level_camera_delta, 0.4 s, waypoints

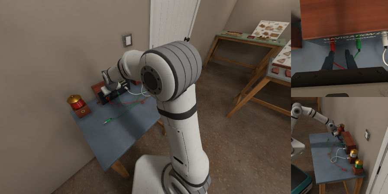R -243 471 496, -31 89 33, 72 0 69, 29. Base. Camera 564, 0 70 71, 100 0 0

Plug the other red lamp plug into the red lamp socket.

R619473581499522499500 B500500500
